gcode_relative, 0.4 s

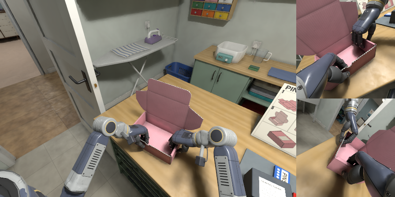R 469 -23 895, 3 9 -100, 36 93 10, 4, tips 16 40 122, 20 58 124, 4 59 124, -13 61 121, -28 62 110. L 457 127 898, -10 -25 -96, -87 49 -4, 0, tips 16 -42 124, 21 -54 125, 4 -52 125, -12 -50 118, -28 -50 109. Base. Head 14 40. Camera 115 21 1488, 74 18 -65, 24 -97 0

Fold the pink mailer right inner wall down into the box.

T1 G91 G1 X-0.2 Y-0.9 Z-0.6 A-0.1 B0.1 C0.3 S0.2
T2 G91 G1 X0.9 Y2.5 Z6.5
T2 M100 (thumb) 2.2 29.1 14.0
T2 M100 (index) 1.9 -22.3 10.3
T2 M100 (middle) -0.3 -7.1 3.0
T2 M100 (ring) -0.2 -2.2 0.6
T2 M100 (little) 0.0 -1.0 0.0
